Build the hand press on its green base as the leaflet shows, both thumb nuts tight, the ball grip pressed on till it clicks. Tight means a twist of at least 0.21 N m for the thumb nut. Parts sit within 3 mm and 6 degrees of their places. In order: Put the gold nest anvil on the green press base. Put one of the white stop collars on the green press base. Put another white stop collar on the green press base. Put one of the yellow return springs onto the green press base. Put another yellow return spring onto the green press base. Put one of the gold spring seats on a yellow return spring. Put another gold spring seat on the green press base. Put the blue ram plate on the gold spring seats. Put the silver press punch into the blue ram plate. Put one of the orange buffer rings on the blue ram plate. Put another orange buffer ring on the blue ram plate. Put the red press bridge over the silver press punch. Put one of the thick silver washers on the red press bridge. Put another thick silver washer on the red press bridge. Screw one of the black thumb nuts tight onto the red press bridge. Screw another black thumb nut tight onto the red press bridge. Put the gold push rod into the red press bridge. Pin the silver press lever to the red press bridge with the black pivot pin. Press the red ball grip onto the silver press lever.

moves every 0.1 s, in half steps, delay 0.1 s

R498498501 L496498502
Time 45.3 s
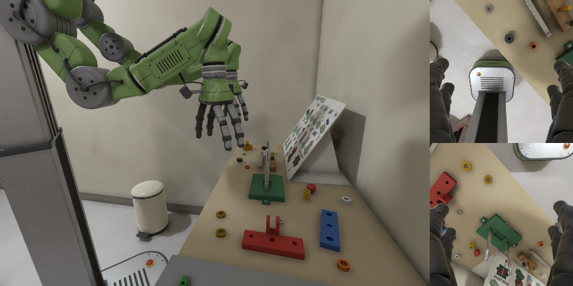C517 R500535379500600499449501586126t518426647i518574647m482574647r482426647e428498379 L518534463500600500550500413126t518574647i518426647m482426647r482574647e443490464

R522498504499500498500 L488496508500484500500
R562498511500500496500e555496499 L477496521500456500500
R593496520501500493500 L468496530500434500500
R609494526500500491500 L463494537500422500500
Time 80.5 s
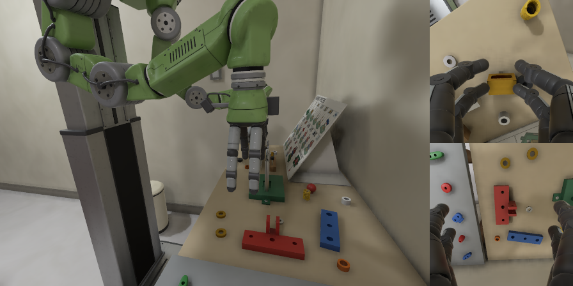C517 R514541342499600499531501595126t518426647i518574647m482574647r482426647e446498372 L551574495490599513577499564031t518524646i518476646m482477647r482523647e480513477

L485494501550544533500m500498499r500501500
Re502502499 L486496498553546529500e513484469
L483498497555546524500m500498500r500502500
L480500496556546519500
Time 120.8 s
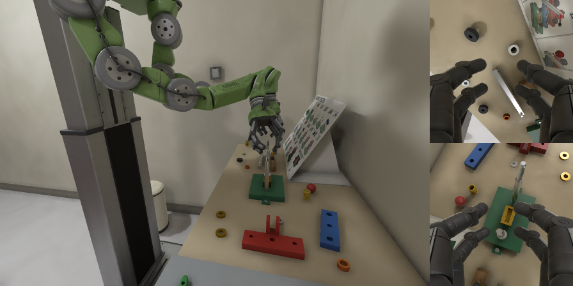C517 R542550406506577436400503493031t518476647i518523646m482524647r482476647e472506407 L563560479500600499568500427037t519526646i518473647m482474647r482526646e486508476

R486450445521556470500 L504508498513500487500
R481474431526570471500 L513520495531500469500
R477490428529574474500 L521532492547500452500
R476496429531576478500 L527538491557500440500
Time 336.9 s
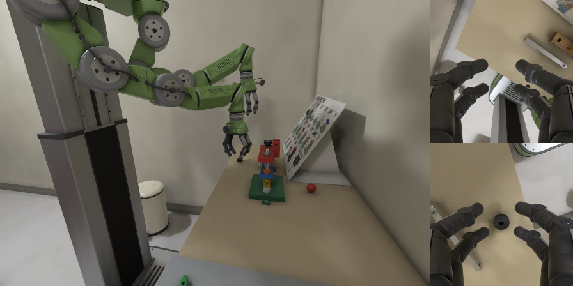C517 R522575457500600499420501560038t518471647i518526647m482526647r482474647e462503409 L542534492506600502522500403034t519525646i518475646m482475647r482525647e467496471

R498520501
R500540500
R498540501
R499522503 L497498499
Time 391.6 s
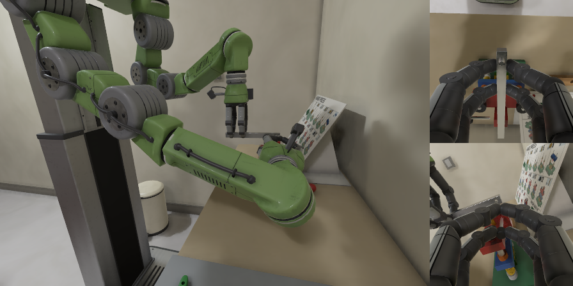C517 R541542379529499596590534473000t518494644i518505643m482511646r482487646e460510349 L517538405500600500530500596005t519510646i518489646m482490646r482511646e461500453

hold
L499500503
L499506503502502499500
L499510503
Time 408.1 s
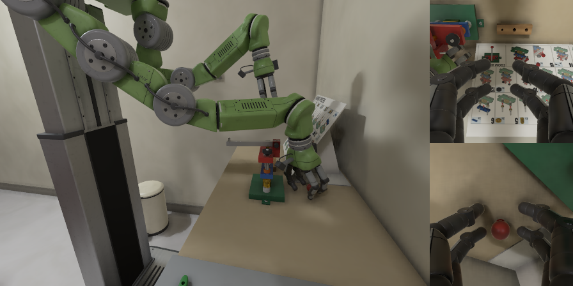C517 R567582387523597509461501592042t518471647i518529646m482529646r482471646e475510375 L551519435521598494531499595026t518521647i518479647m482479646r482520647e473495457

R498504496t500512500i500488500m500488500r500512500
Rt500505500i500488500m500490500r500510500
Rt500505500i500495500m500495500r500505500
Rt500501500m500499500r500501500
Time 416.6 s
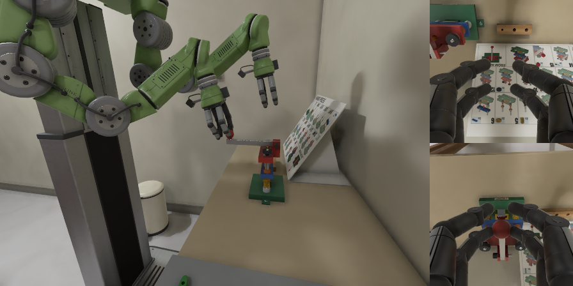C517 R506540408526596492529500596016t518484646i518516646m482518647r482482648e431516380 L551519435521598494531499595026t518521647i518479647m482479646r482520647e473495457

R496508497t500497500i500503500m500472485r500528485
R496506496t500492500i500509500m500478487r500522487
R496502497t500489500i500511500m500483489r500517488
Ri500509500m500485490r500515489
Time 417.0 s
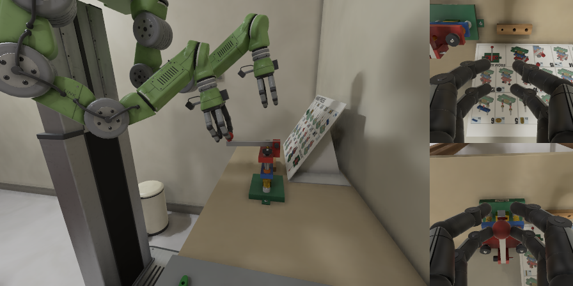C517 R506541408526596492529500596026t518479646i518521646m482518646r482482646e430517379 L551519435521598494531499595026t518521647i518479647m482479646r482520647e473495457

Rm500487491r500514491
Rm500488493r500512493
Rm500490495r500510495
Rm500491497r500509497
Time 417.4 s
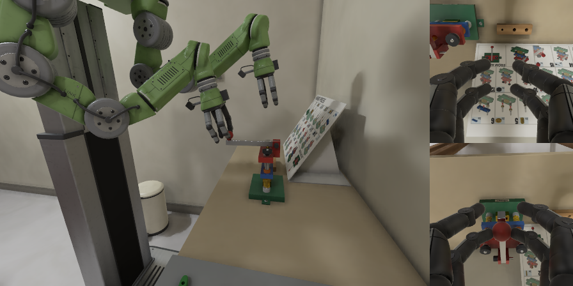C517 R506541408526596492529500596039t518472646i518528646m482519643r482482643e430517379 L551519435521598494531499595026t518521647i518479647m482479646r482520647e473495457

R498492501m500493498r500507498
R498468501m500494499r500505499
R496444497m500496500r500504500
R500430478m500498500r500502500
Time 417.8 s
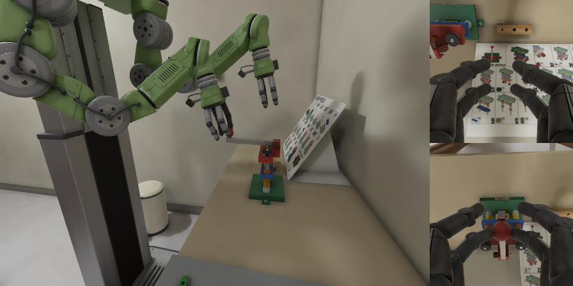C517 R506537408526596492529500596040t518472646i518528646m482519643r482481643e431515380 L551519435521598494531499595026t518521647i518479647m482479646r482520647e473495457

R503430453499500498500m500500501r500500501
R510446421500500496500m500508503r500492503
R515464396499500494500m500510503r500490503
R519474385499500494500m500509502r500491502
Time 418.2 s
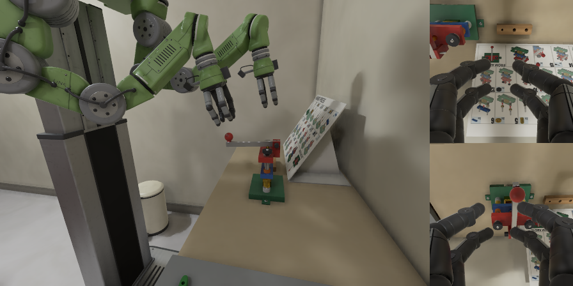C517 R508525397528596493529499596040t518472646i518528646m482521645r482479645e431508378 L551519435521598494531499595026t518521647i518479647m482479646r482520647e473495457

R518476388499500494500
R513480411499502494500
R506486436
R501492466498500496500
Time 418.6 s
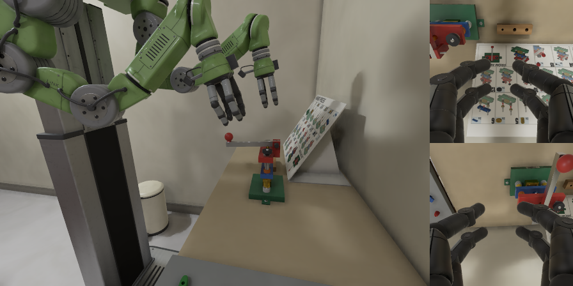C517 R511520376532595493529497596040t518472646i518528646m482527646r482473646e431508373 L551519435521598494531499595026t518521647i518479647m482479646r482520647e473495457

R499496489
L498498501
hold
Re488478499
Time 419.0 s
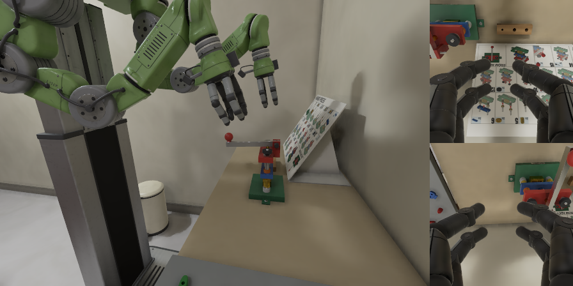C517 R512520373533594492529498596040t518472646i518528646m482528646r482472646e431509372 L551519435521598494531499595026t518521647i518479647m482479646r482520647e473495457

Re488478499
hold
hold
hold
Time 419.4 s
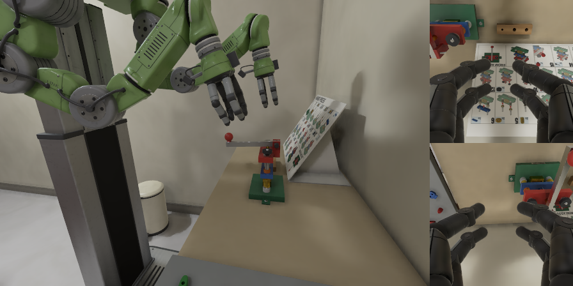C517 R512520373533594492529498596040t518472646i518528646m482528646r482472646e431509372 L551519435521598494531499595026t518521647i518479647m482479646r482520647e473495457

hold
hold
hold
hold
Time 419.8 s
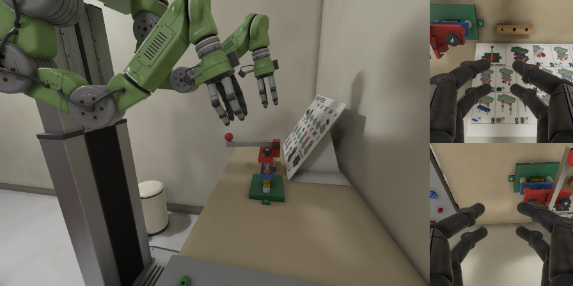C517 R512520373533594492529498596040t518472646i518528646m482528646r482472646e431509372 L551519435521598494531499595026t518521647i518479647m482479646r482520647e473495457

done
